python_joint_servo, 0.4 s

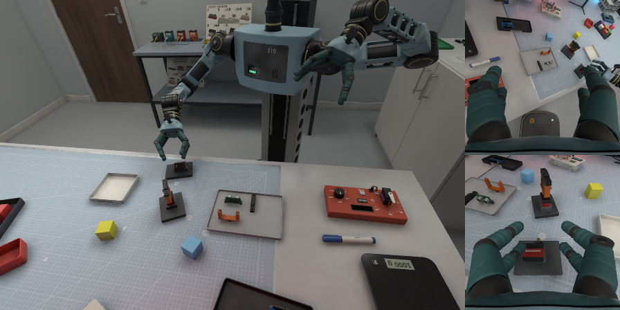R joints 22 42 -31 111 -128 44 -96, 569 -115 91, 66 57 -49, 67 -74 3, 52, tips 19 -34 131, 19 35 131, -19 35 131, -19 -34 131. L joints 87 116 -42 144 -67 68 -45, 358 302 346, 72 -21 -66, 2 -95 32, 112, tips 19 66 131, 19 -66 131, -19 -66 131, -19 66 131. Torso joints 589. Base. Camera 978 471 616, -62 -48 -63, -57 82 -6
right.servo_j([0.389, 0.730, -0.534, 1.936, -2.228, 0.772, -1.683])
right.gripper.move(0.052)
right.move_thumb(0.019, -0.034, 0.131)
right.move_index(0.019, 0.035, 0.131)
right.move_middle(-0.019, 0.035, 0.131)
right.move_ring(-0.019, -0.034, 0.131)
left.servo_j([1.522, 2.033, -0.737, 2.508, -1.166, 1.182, -0.777])
left.gripper.move(0.112)
left.move_thumb(0.019, 0.066, 0.131)
left.move_index(0.019, -0.066, 0.131)
left.move_middle(-0.019, -0.066, 0.131)
left.move_ring(-0.019, 0.066, 0.131)
torso.move(0.589)
base.move(0.000, 0.000, 0.000)

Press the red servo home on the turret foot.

right.servo_j([0.383, 0.721, -0.560, 1.843, -2.183, 0.698, -1.768])
right.move_index(0.019, 0.034, 0.131)
right.move_middle(-0.019, 0.034, 0.131)
right.move_ring(-0.019, -0.035, 0.131)
left.servo_j([1.514, 2.024, -0.736, 2.504, -1.174, 1.182, -0.773])
base.move(0.000, 0.000, -0.001)
